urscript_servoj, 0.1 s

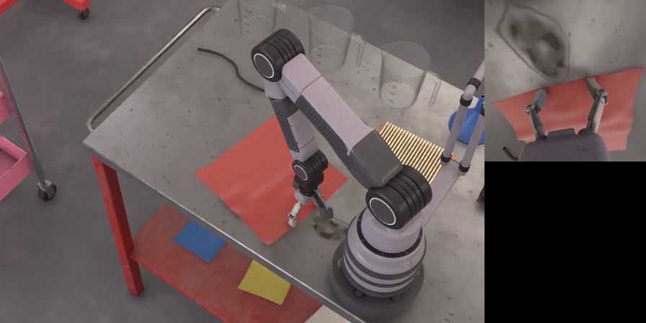R joints 11 63 146 0 -29 1, 219 -41 16, 0 0 -100, 21 98 0, 70. Camera -248 838 1656, 34 -46 -82, -81 -59 -1
servoj([0.1835, 1.1055, 2.5442, 0.0055, -0.5043, 0.0199])
rq_move(61)

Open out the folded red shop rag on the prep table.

servoj([0.1843, 1.1233, 2.5340, 0.0009, -0.5113, 0.0227])
rq_move(73)
